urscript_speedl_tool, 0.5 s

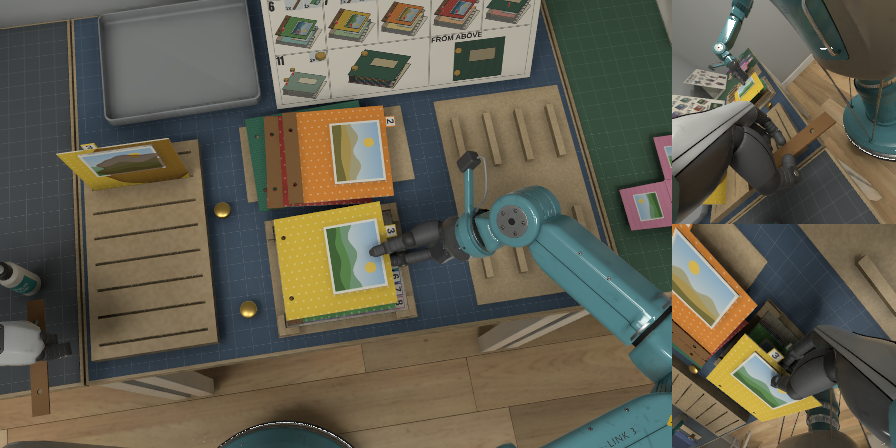R 63 916 242, -97 21 -16, 20 98 7, 0, tips 15 40 123, 21 52 125, 4 52 125. L -388 887 94, 0 100 1, -99 0 -15, 9, tips 17 -30 107, 18 -62 109, 6 -45 64. Base. Camera 979, 0 95 30, 100 0 0

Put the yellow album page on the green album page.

speedl(in_tool([0.000, 0.006, 0.003, -0.10, 0.00, 0.00]), a=5) # right
rq_move(255) # right
set_thumb([0.000, 0.000, 0.000]) # right
set_index([0.000, 0.000, 0.000]) # right
set_middle([0.000, 0.000, 0.000]) # right
speedl(in_tool([0.000, 0.000, 0.000, 0.00, 0.00, 0.00]), a=5) # left
rq_move(255) # left
set_thumb([0.000, 0.000, 0.000]) # left
set_index([0.000, 0.000, 0.000]) # left
set_middle([0.000, 0.000, 0.000]) # left
set_base([0.000, 0.000, 0.000])
